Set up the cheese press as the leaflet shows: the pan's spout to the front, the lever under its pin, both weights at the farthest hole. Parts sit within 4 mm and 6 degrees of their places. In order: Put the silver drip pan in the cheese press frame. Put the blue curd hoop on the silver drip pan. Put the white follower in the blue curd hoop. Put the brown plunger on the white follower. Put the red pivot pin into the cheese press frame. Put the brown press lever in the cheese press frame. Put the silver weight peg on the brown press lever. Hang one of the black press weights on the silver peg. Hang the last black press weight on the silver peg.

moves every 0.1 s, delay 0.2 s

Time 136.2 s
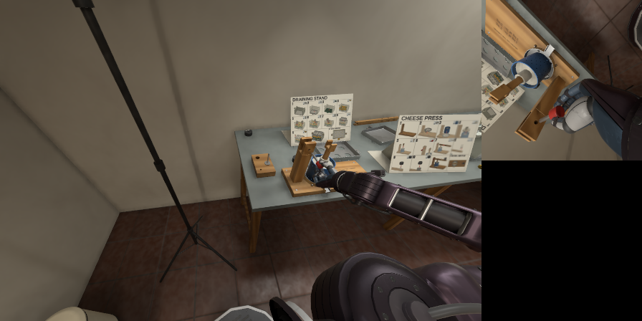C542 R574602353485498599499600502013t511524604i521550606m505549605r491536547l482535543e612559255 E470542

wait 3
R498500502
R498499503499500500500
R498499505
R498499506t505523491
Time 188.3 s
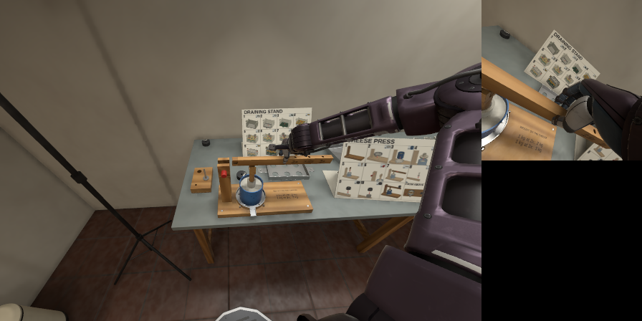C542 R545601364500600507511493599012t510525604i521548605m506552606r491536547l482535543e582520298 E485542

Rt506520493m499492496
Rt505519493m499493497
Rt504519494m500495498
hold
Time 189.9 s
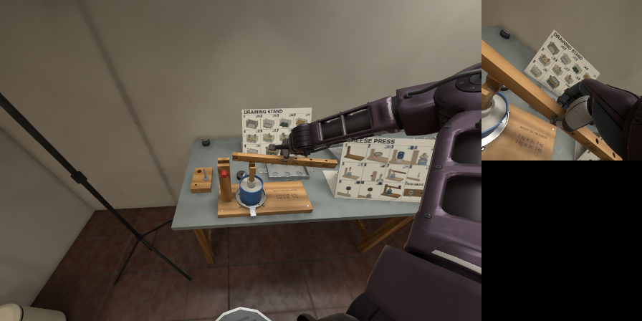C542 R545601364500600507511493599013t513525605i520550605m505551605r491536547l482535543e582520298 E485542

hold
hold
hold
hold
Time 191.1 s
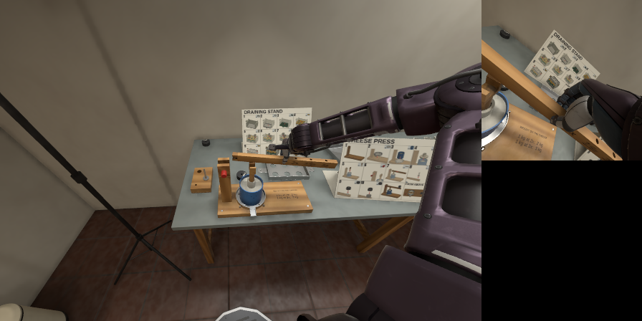C542 R545601364500600507511493599013t513525605i520550605m505551605r491536547l482535543e582520298 E485542

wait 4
R499499499499499500500
R499500499499498499500
R499499499499497499500
R499499499499496499500
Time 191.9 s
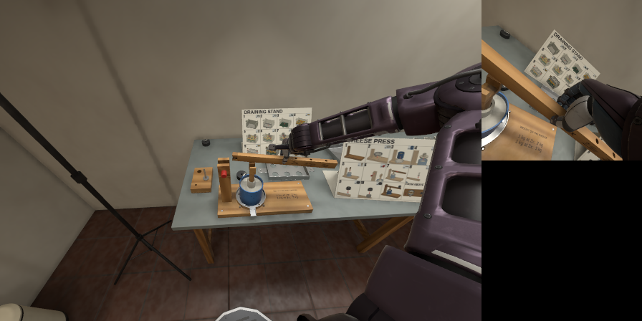C542 R545601364500600506510494599013t513525605i520550605m505551605r491536547l482535543e581520298 E485542

R500499499499496499500
R500500500499496499500
R499500500499496499500
R498500500499496499500
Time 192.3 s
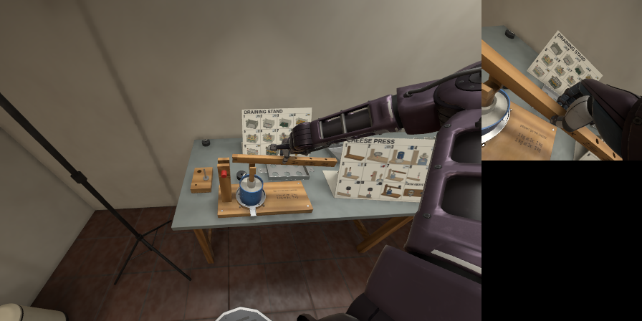C542 R545602364501600504506495600013t513525605i520550605m505551605r491536547l482535543e581520298 E485542

R498499499499496499500
R499499499499496499500
R499499499499497499500
R499500499499497500500t502519494i498489496m499495498
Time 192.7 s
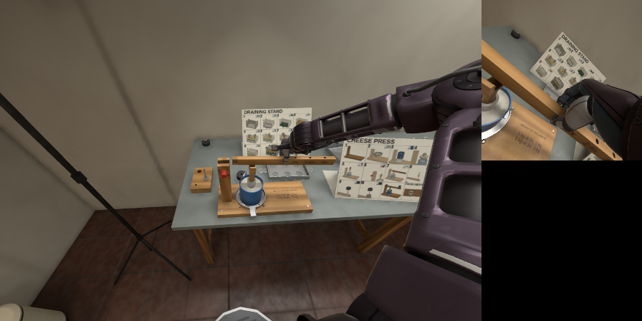C542 R545602365502600503500497600013t513525605i520550605m505551605r491536547l482535543e581519298 E485542

R499499499499498500500
hold
hold
R499499499
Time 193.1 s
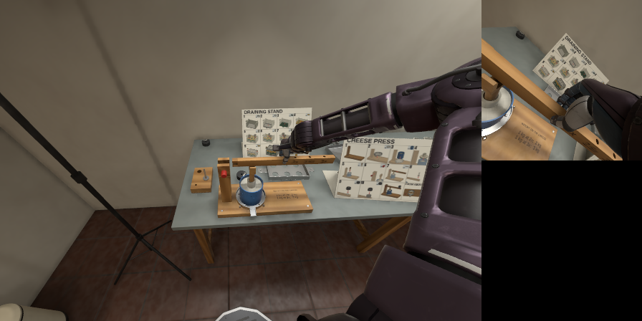C542 R545602365502600502497498600013t513525605i520550605m504551605r491536547l482535543e580519298 E485542

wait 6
R499500499
R499501499
R499501499
R500502499
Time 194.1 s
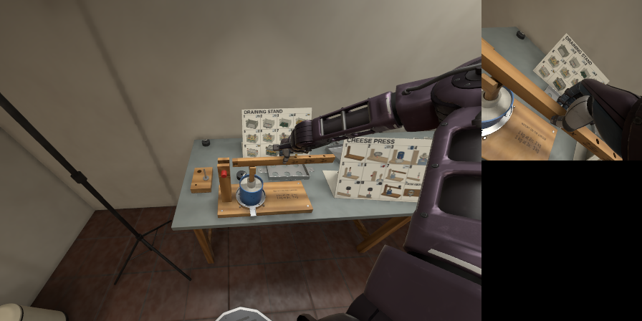C542 R545602365502600502497498600013t513525605i520550605m504551605r491536547l482535543e580519298 E485542

R500502499
R499503498
R499502498
R499503498
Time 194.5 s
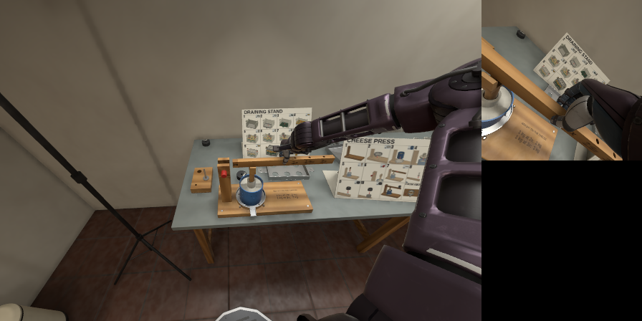C542 R545603365502600502497498600013t513525605i520550605m504551605r491536547l482535543e580520299 E485542

R499503499
R499503499
R499502499
R499502498
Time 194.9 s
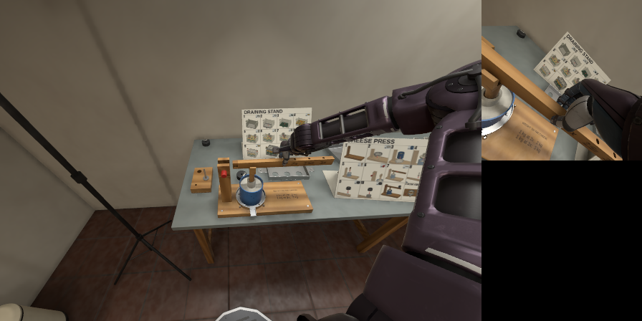C542 R545605365502600502497499600013t513525605i520550605m504551605r491536547l482535543e580521299 E485542

R499503498
R499503498500499500500
R499503498
R499502498
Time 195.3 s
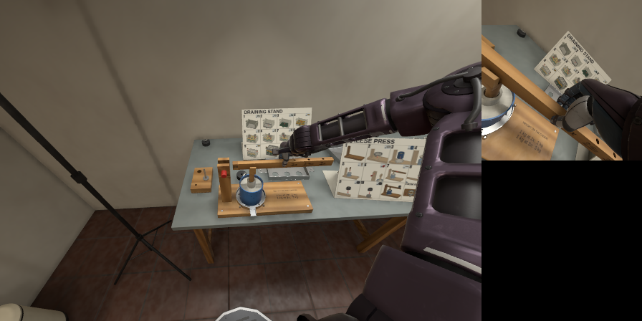C542 R545607365502600502497499600013t513525605i520550605m504551605r491536547l482535543e581522300 E485542

R499502499
R499501499
hold
hold
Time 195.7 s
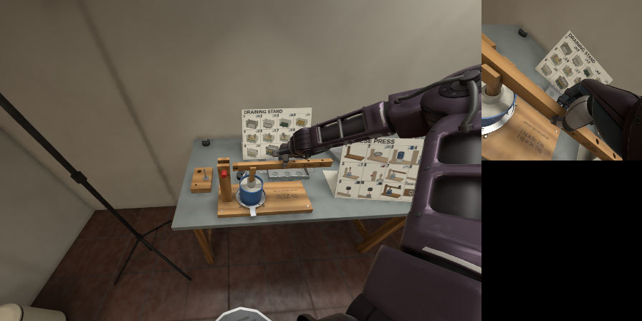C542 R545608365502600502496499600013t513525605i520550605m504551605r491536547l482535543e581523300 E485542

R499499499t501518494
hold
hold
hold
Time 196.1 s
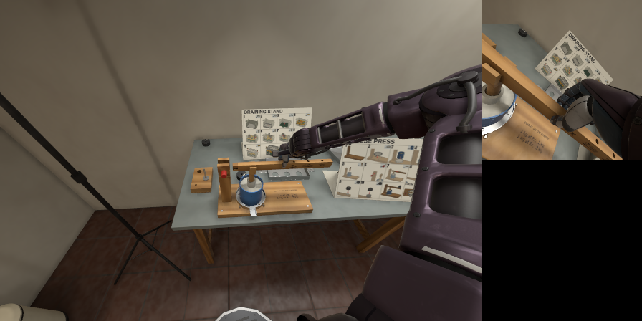C542 R545608365502600502496499600013t512525605i520550605m504552606r491536547l482535543e581523300 E485542

hold
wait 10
Rt503518494
hold
hold
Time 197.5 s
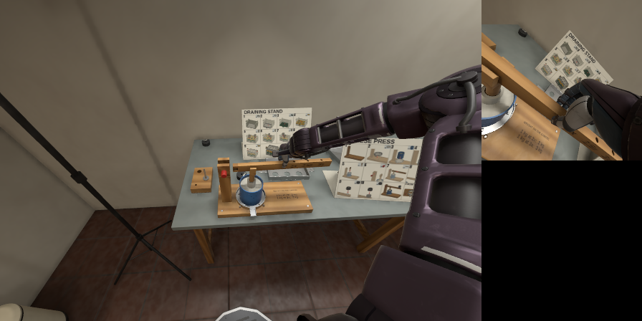C542 R545608365502600502496499600013t512526605i520550605m504552606r491536547l482535543e581523300 E485542

hold
hold
Rt502516495i499490497m500495499
R499500498t502514496m500496499
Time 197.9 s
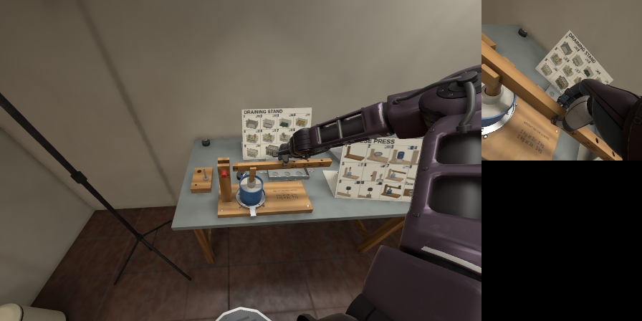C542 R545608365502600502496499600013t513526605i520550605m504552606r491536547l482535543e581523300 E485542

Rt502513496i499491497m500496498
R499501498t502512496
Ri498492497
R499501499t502512497
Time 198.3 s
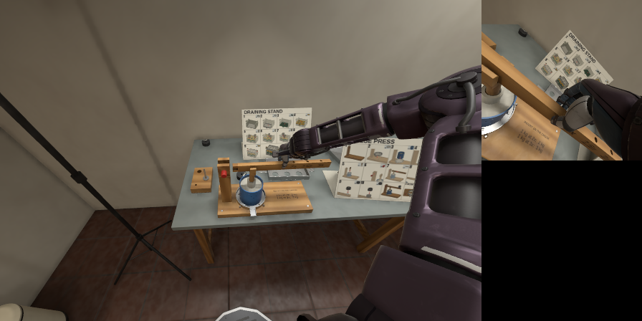C542 R545608365502600502496499600014t513525605i521550605m505552606r491536547l482535543e581523300 E485542

Rt502512497m500497499
Ri499493498
Rt502512497
hold
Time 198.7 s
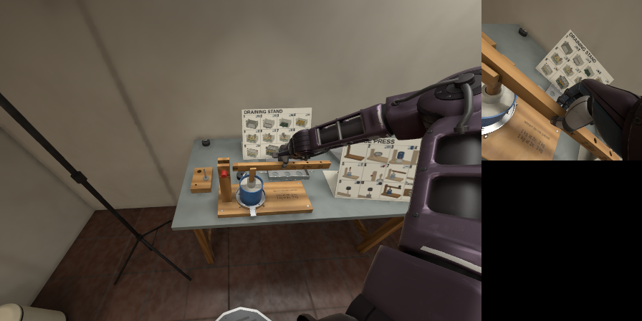C542 R545609365502600502496499600014t513525605i520550606m505552606r491536547l482535543e581524300 E485542

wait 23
R499498499
hold
R498498499501500499500
R498498499
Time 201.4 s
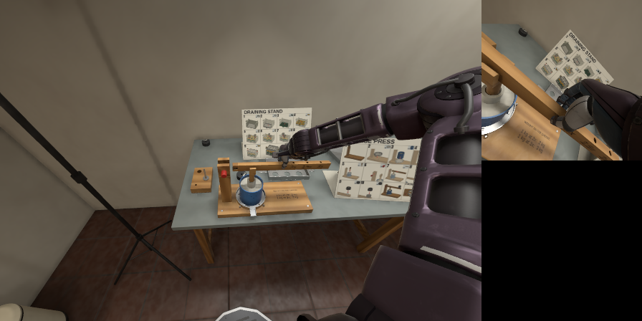C542 R545609365502600502496499600014t513525605i521550606m505552606r491536547l482535543e581523300 E485542

R498497498501501498500
R498497498
R497497498501501498500
hold
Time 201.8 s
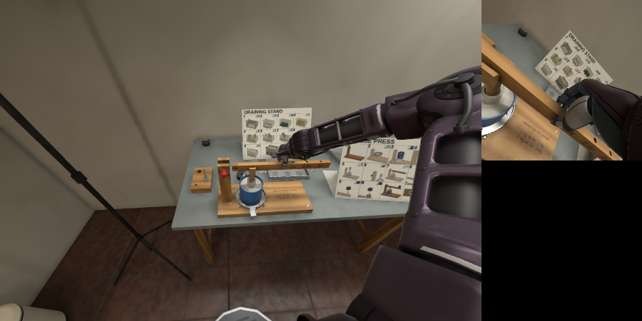C542 R545608365504600503497498600014t513525605i521550606m505552606r491536547l482535543e580523300 E485542

R497498499501500498500t502511497i498492497
R498497499501500498500
R498497498501501498500
R498497498
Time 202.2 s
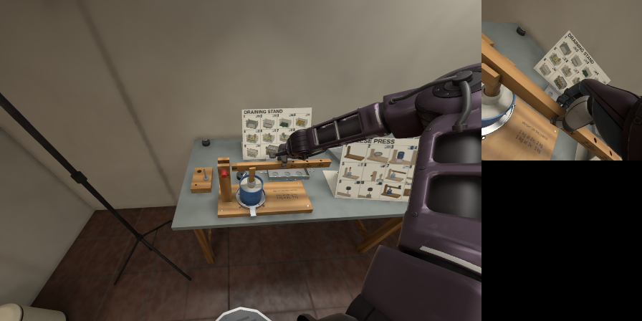C542 R544608365506600504497497600014t513525605i520550606m505552606r491536547l482535543e579523301 E485542

R498497498501500499500
R498497499501500499500
R499498499
R499499499
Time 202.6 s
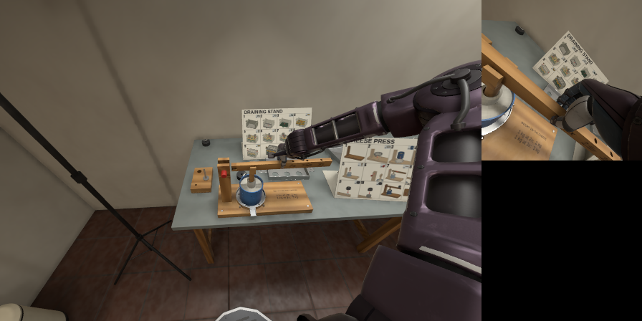C542 R544607365508600505498496600014t513525605i520550606m505552606r491536547l482535543e579522301 E485542

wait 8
R498498499
hold
R497498498
R497499498
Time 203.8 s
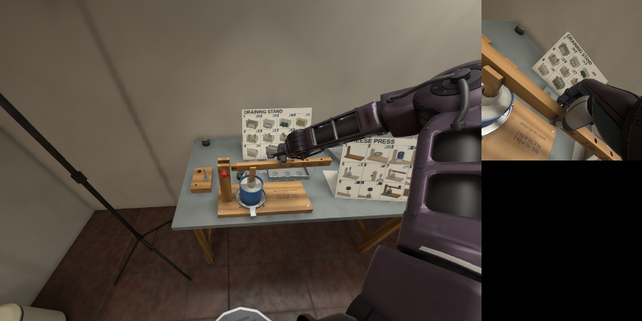C542 R543607365508600505498495600014t513525605i520550605m505552606r491536547l482535543e578522301 E485542

R496499498
hold
R497499499
R497499499
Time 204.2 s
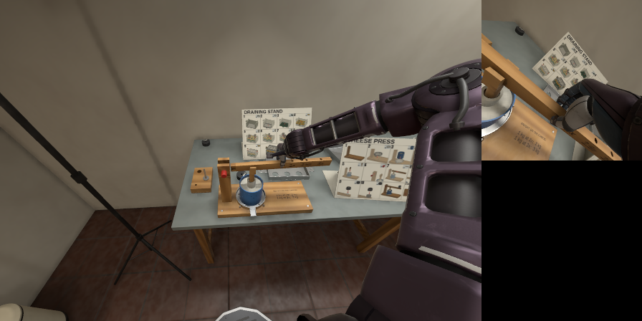C542 R543607365508600505498495600014t513525605i520550606m505552606r491536547l482535543e578522301 E485542

R497499499
R497499498
R496498498
R495498498
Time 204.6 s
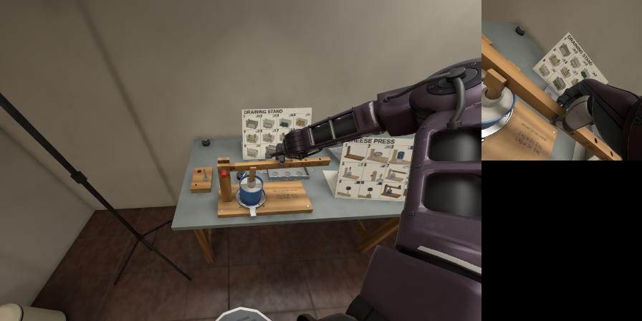C542 R542607365508600505498495600014t513525605i520550605m505552606r491536547l482535543e577522302 E485542

R499499499
hold
hold
hold
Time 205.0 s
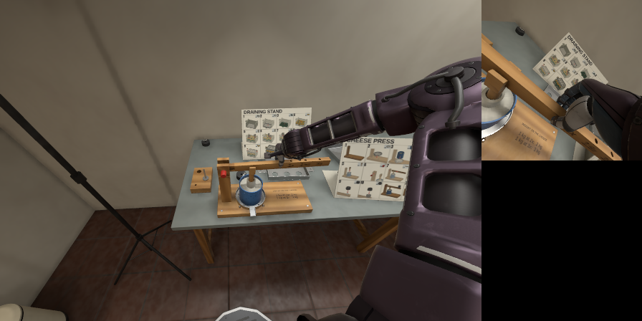C542 R542607365508600505498495600014t513525605i520550605m505552606r491536547l482535543e577522302 E485542

hold
hold
R498498499
R499498499
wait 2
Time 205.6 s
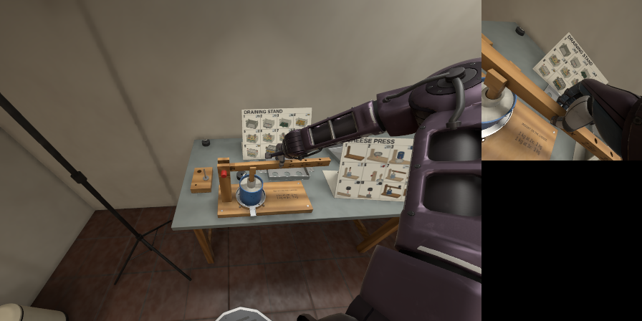C542 R542607365508600505498495600014t513525605i520550605m505552606r491536547l482535543e577522302 E485542

hold
R500499498
hold
R500498498
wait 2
R499499498
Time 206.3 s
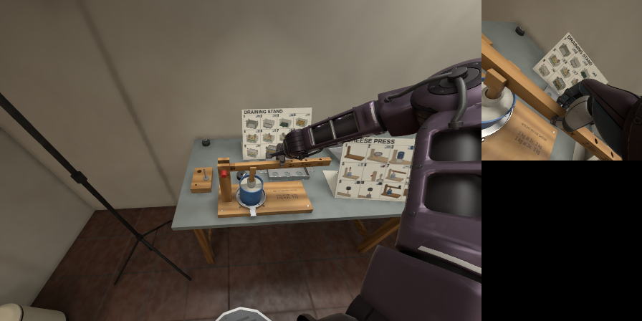C542 R542606365508600505498495600014t513525605i520550605m505552606r491536547l482535543e578522301 E485542

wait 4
R499500499
R499500499500499500500
R499500500
R499499500500499501500
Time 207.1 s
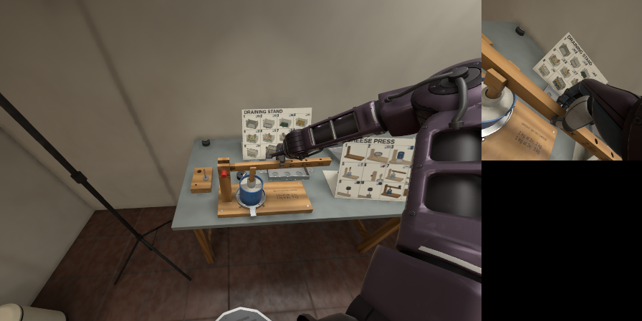C542 R542607364508600505498495600014t513525605i520550605m505552606r491536547l482535543e578522301 E485542

hold
R500499499
hold
hold
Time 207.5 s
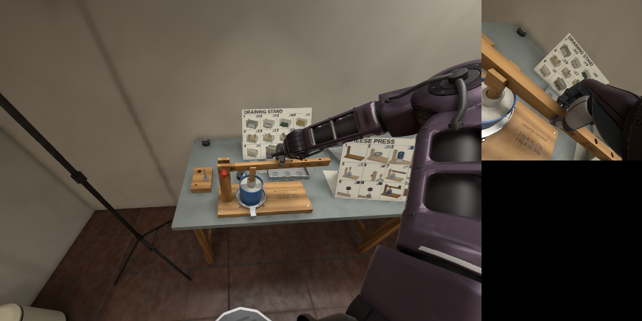C542 R542607365507600505497495600014t513525605i520550605m505552606r491536547l482535543e578522301 E485542

R499499499
hold
R499499499500499500500
hold
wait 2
